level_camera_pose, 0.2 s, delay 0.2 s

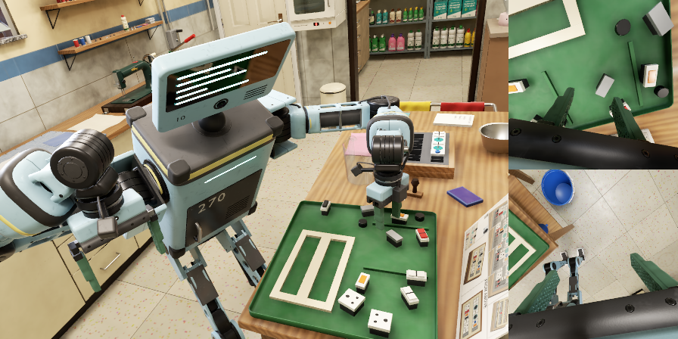R -289 420 495, 0 100 0, -78 0 -62, 110. L 256 654 821, 1 100 -1, 81 -1 59, 58. Base. Camera 757, -8 48 88, 99 16 0
R428605374500600500422500438110 L564663455501600499581499559058 B500500500

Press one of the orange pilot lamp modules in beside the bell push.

L549665435501600499566500575058
